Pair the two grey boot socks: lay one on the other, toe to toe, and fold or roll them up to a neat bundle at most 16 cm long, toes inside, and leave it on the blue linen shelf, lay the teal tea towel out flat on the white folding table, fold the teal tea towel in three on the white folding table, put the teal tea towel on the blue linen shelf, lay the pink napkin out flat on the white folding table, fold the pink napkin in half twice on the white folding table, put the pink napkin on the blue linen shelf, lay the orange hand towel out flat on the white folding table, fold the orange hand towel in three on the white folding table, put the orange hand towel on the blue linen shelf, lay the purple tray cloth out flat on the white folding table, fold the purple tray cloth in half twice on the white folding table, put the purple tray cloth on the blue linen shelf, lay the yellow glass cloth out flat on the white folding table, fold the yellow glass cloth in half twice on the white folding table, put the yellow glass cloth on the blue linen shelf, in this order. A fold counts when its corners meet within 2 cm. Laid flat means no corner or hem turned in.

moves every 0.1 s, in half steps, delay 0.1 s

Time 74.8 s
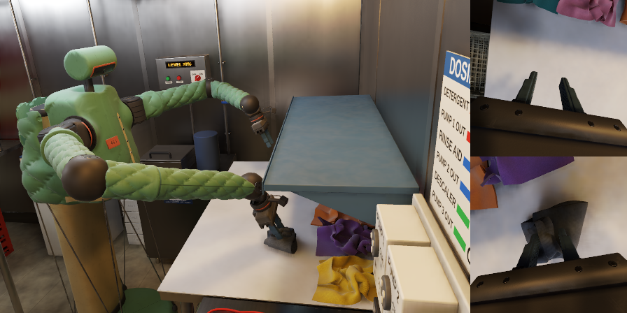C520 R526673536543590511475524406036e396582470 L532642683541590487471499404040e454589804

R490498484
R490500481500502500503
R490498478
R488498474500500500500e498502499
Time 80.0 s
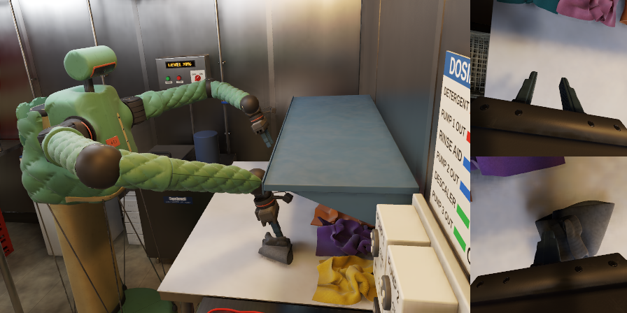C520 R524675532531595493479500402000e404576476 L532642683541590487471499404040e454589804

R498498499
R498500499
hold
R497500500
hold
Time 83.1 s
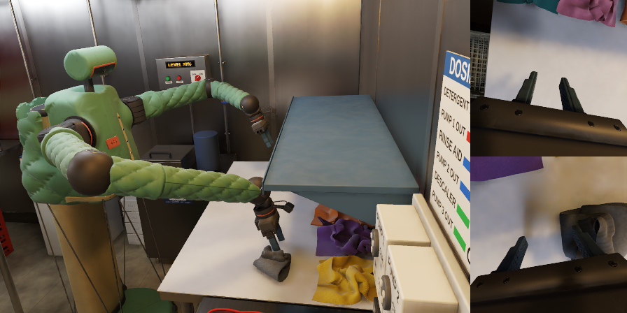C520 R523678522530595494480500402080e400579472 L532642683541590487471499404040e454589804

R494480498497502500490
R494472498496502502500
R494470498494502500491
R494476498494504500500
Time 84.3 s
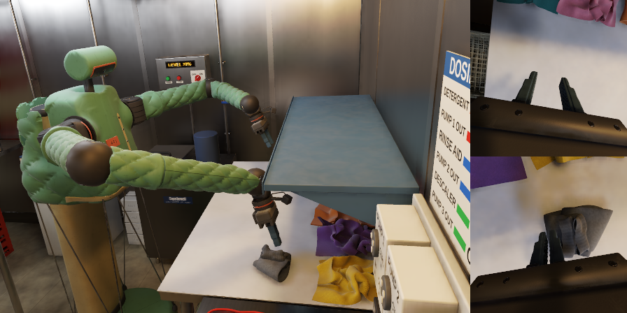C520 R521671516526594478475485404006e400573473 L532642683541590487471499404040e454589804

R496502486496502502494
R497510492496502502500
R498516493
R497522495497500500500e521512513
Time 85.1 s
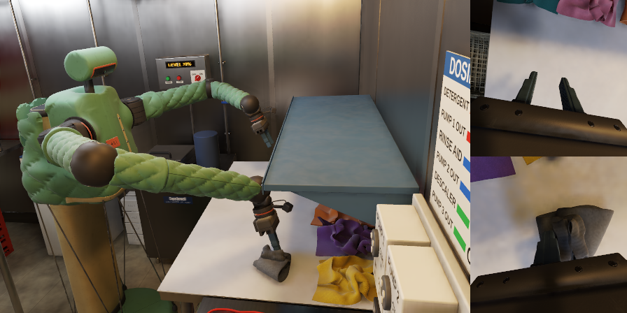C520 R521678513525593473474480406000e402574475 L532642683541590487471499404040e454589804

hold
R496498499
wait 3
R498500499
hold
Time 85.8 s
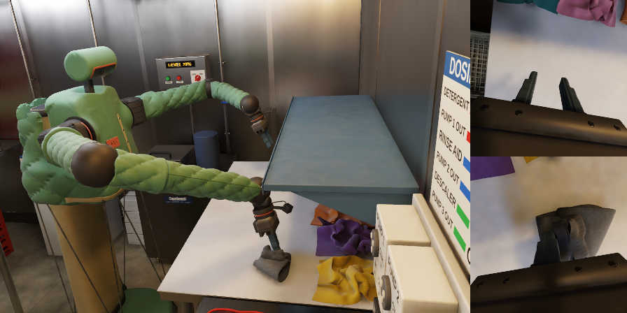C520 R521678513525593473474480406000e402575475 L532642683541590487471499404040e454589804

R498502499
R498502496
R498502496
R497502497
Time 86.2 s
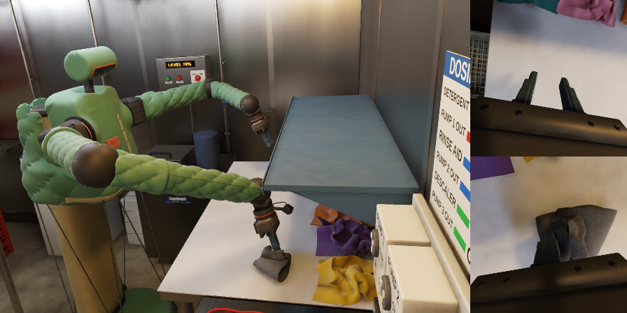C520 R521679513525593473474480406000e403575475 L532642683541590487471499404040e454589804

R498502499
hold
hold
R497502497
hold
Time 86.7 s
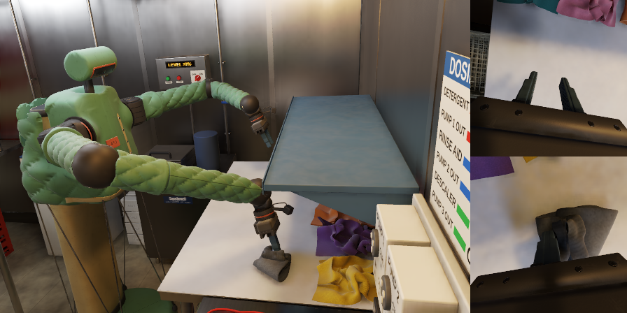C520 R521680513525593473474480406000e403576475 L532642683541590487471499404040e454589804

hold
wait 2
R498500499492504501500
R498502499480508504500
R498502499474508506500
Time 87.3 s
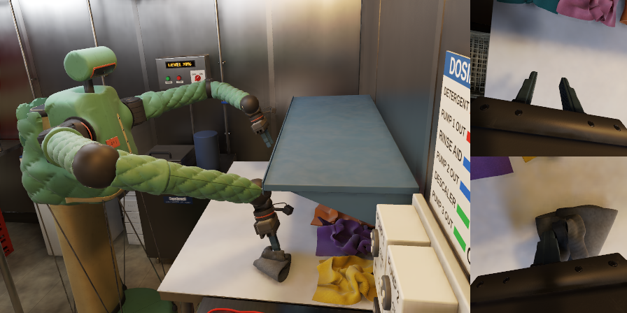C520 R521680513524593471473478406000e404575476 L532642683541590487471500404040e454589804

R498498499471510507500
R495498496469510505514
R494496495471510507509
R494494495475508505513
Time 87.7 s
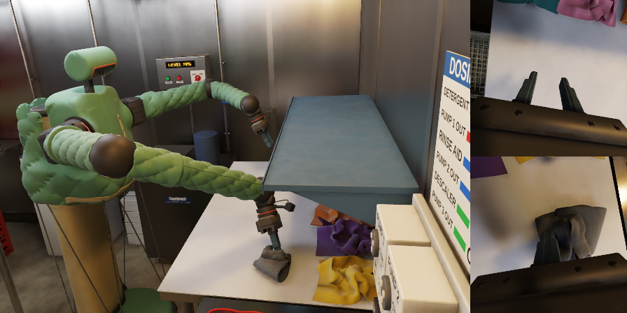C520 R521680513518585451468458415000e413572483 L532642683541590487471499404040e454589804

R495494493482506503500
R494496492487504502512
R494496492
R495500490502500501508
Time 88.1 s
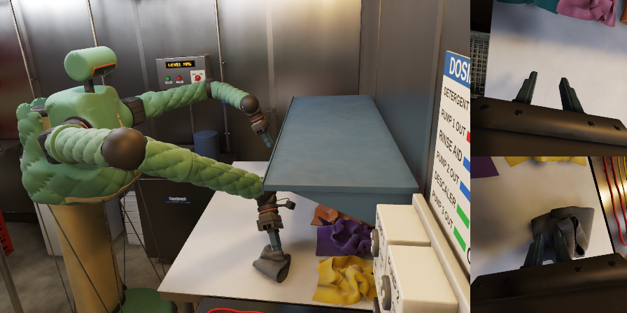C520 R520678512513578439466445423019e418571488 L532642683541590487471499404040e454589804

R495498490506500500500
R495500490510498498507
R495498490511496496500
R493502489513496498507
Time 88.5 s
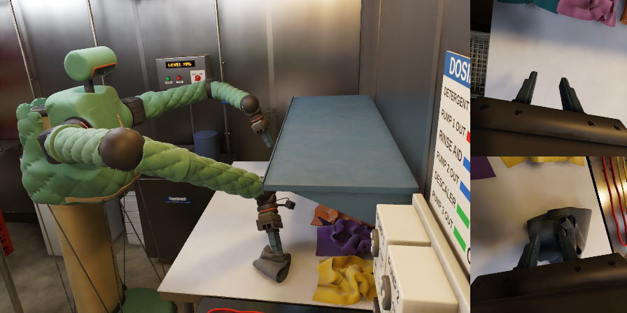C520 R520677510514580441466448422034e416570486 L532642683541590487471499404040e454589804

R493498489513496498500
R495500490514494496507
R495500490514494496500
R495500490513496498507
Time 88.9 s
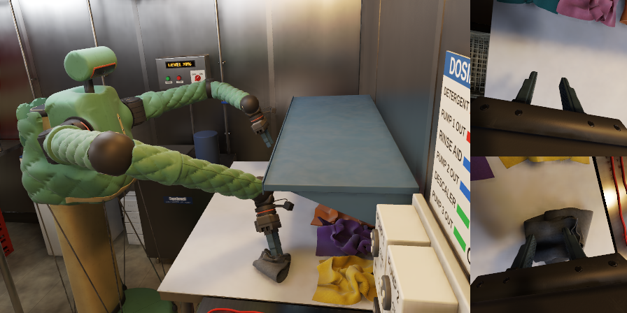C520 R519677509518584449468456416048e410571481 L532642683541590487471499404040e454589804

R495498490511496499500
R495500490511496499508
R495498490510498498500
R496500489508498497506
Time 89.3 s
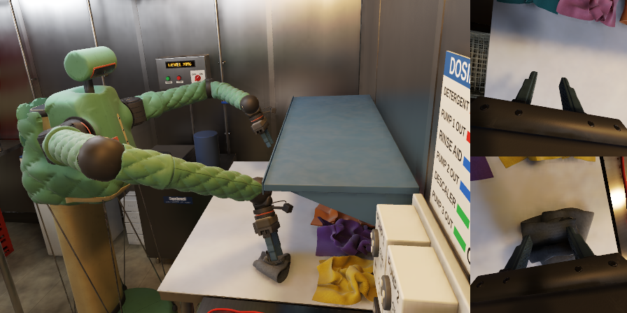C520 R519677507520588458470465411062e405572477 L532642683541590487471499404040e454589804

R497498492507496498500
R497498492506498500500
hold
hold
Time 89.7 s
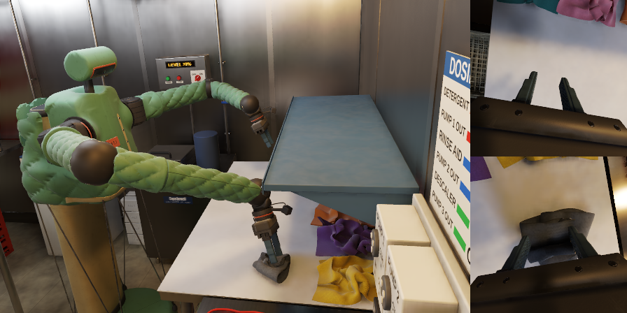C520 R519677505522590463471470409068e402573475 L532642683541590487471499404040e454589804

R497498500
hold
hold
R496494499501500498500
R496488499501498498497
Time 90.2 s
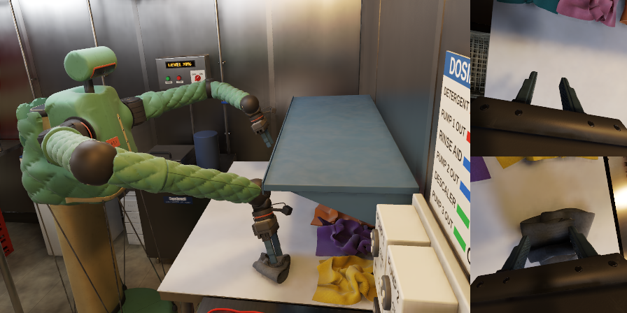C520 R519677505522590463471470409068e402573475 L532642683541590487471499404040e454589804

R497484500504498498500
R499480502504498498497
R497484503504498498500
R496488505505498497500
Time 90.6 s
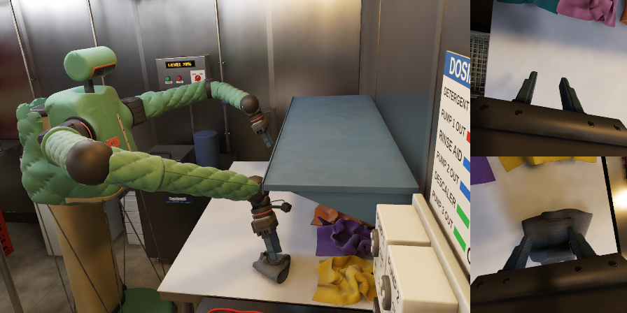C520 R519674506523591466472472408065e400573474 L532642683541590487471500404040e454589804

R498494509507498498500
R500498513507498498500
R498500514506498500500
R497502510506498500500
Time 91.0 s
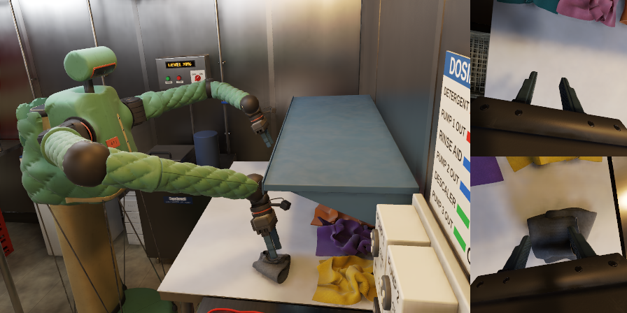C520 R519674508525592470473477406065e399573473 L532642683541590487471499404040e454589804

R498506506
R499512502503500500500
R500516500
R500516497501500498500
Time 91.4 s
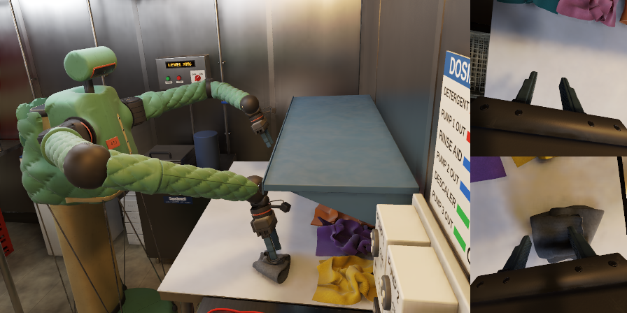C520 R519676510525593473474479406065e399574473 L532642683541590487471499404040e454589804

R498514499
R498510499501500498500
hold
hold
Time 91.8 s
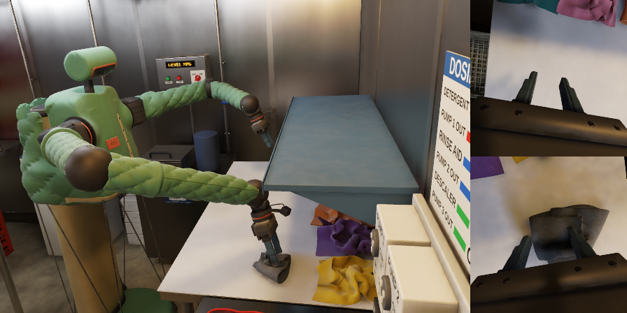C520 R519679509526593473474480406065e399576473 L532642683541590487471499404040e454589804

hold
hold
hold
R497502497
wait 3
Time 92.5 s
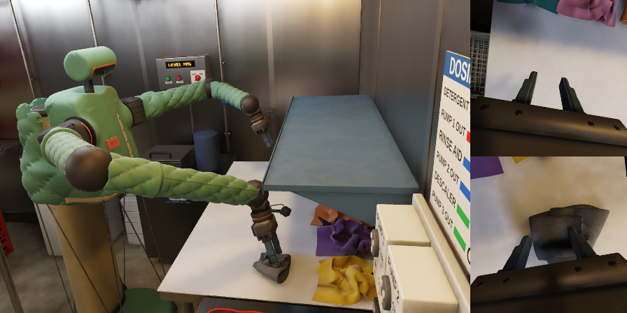C520 R519679509526593473474480406065e399576473 L532642683541590487471499404040e454589804

hold
R498502499
hold
R498502496500500500490
R497500492499500502490
R495500490496500502490
R495502490494502500492
R495502490494504500490
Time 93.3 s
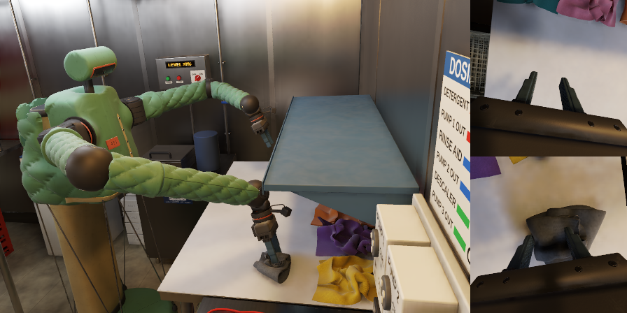C520 R519679508525592471474478406056e400576473 L532642683541590487471499404040e454589804

R495502490493504502493
R495502490490504502490
R495502490487504502500
R495500490487504502490
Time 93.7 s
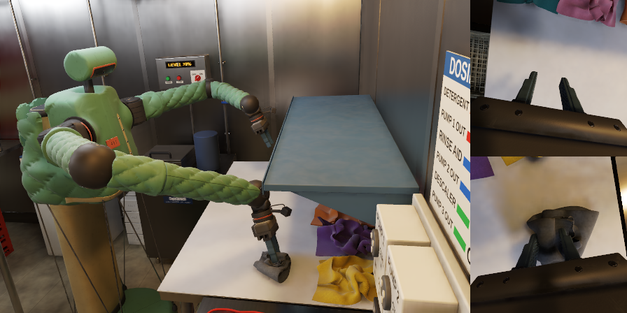C520 R519679506523591464471471409036e402575474 L532642683541590487471499404040e454589804

R495500490485506503490
R493502489483506504493
R493500489483506504500
R492498491489504504490
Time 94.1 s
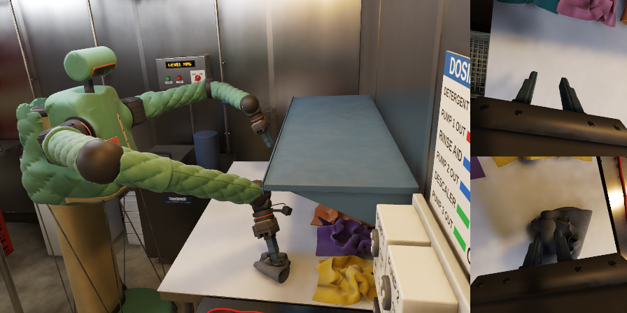C520 R518679505520586453469461414021e406574477 L532642683541590487471499404040e454589804

R492498491494502500490
R493498489497500500493
R493498489500500500500
R495498490502500501494
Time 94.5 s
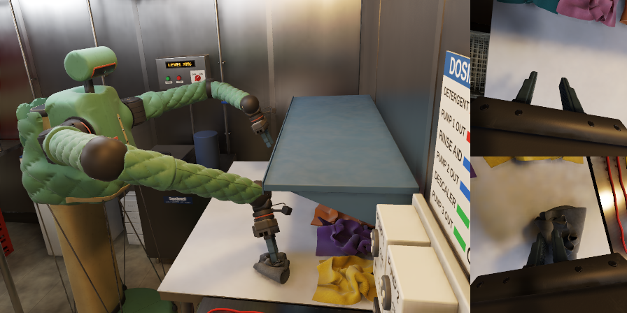C520 R518678503518584448468455417013e407573478 L532642683541590487471499404040e454589804

R495498493500500500494
R494500495500500500494
hold
R495500496
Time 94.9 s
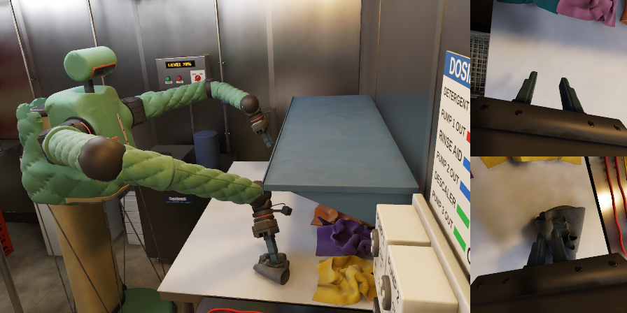C520 R517678502518584448468455416012e406573478 L532642683541590487471499404040e454589804

hold
R497502495
hold
hold
hold
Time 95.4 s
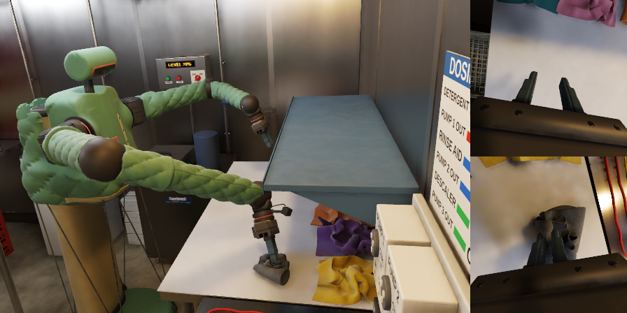C520 R517678502518584449468455416012e406573478 L532642683541590487471499404040e454589804

R492488501500502497500
R485478503500502494500
R476468503500502494500
R471458507500500494500
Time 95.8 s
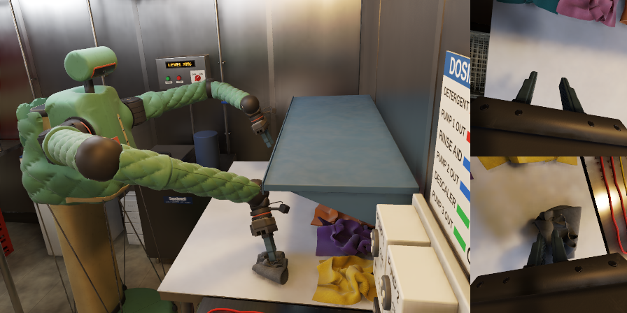C520 R516675502519583448467456417012e405572477 L532642683541590487471499404040e454589804

R467454508498500496500
R461454509
R453452509498502499500
R448448508
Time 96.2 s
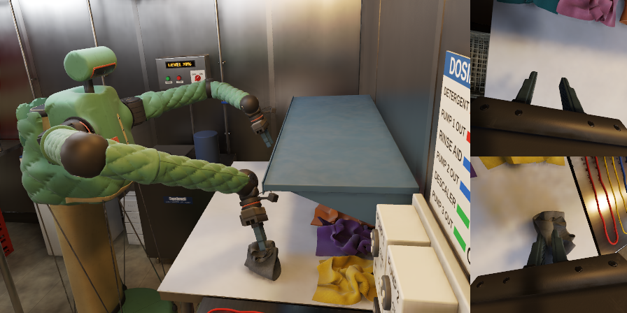C520 R508666505522582447466456417012e398567473 L532642683541590487471499404040e454589804

R446448511501500498500
R449448514
R454454511e480480496
R461462509
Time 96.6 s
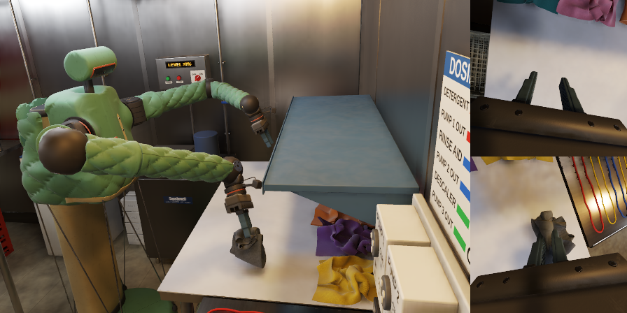C520 R497655507523582448465457417012e388563469 L532642683541590487471499404040e454589804

R471470507
R479480503
hold
hold
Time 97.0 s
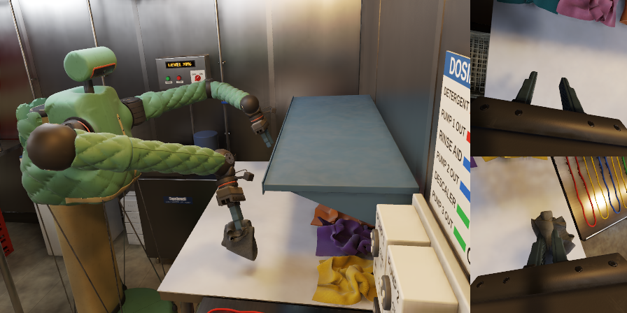C520 R492650509522582448465457417012e383559468 L532642683541590487471499404040e454589804

hold
R496496499498500499500
R496496499
hold
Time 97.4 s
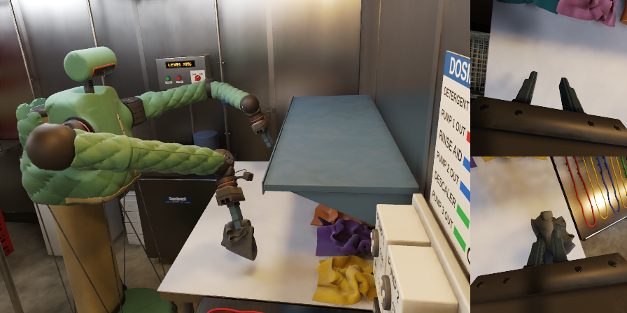C520 R492650508523582447465456417012e383559467 L532642683541590487471500404040e454589804

hold
R496490499
R490478499
R486460498501500498500
R481446497
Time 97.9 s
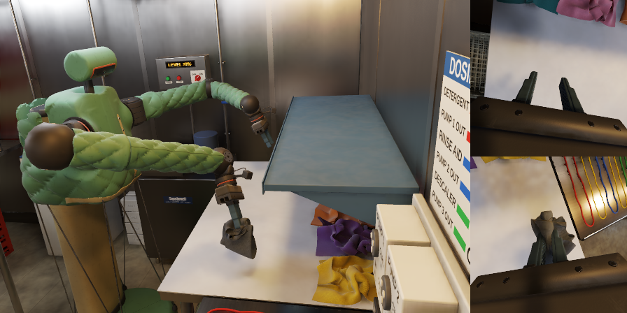C520 R491648508523582447465456417012e381559467 L532642683541590487471499404040e454589804

R477430499501500498500
R476420500500500497500e476474498
R479414500500500497500
R481412497503500497500
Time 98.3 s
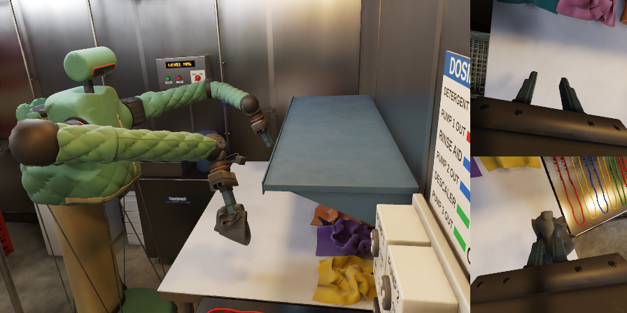C520 R487634508524582448465458417012e374554465 L532642683541590487471500404040e454589804

R484410494503500497500e476476500
R485408493
R488408492500500497500
R492410491501500496500
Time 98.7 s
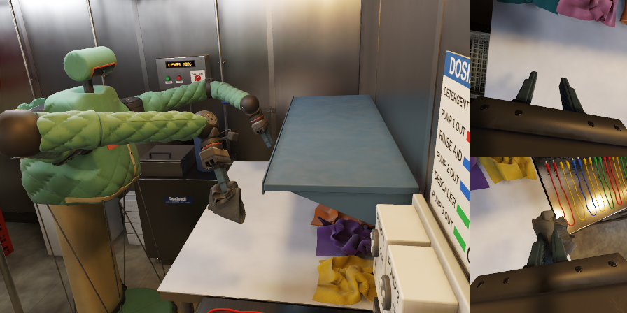C520 R484615508526582449464459416012e366549464 L532642683541590487471500404040e454589804

R499400489501500496500e488472508
R505392488501500496500
R509394489500500494500
R512398486501498493500e502470513
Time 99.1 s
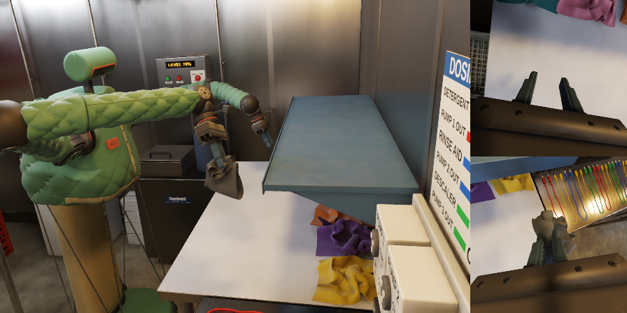C520 R484594505529582450464461415012e360543465 L532642682541590487471500404040e454590804

R516402482
R517414480501500496500
R521430481
R525446480498500496500
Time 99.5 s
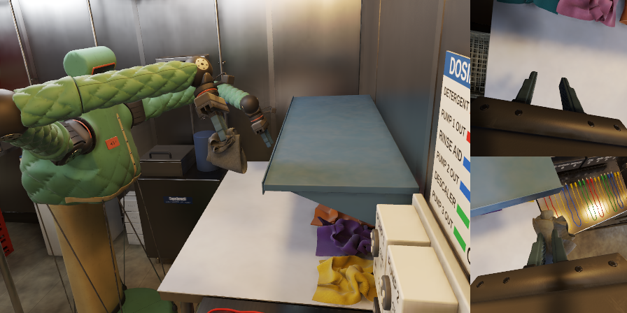C520 R488574502532581451463463415012e359538467 L532642683541590487471500404040e454589804

R535460477e533482517
R549468473
R561476468
R574482463
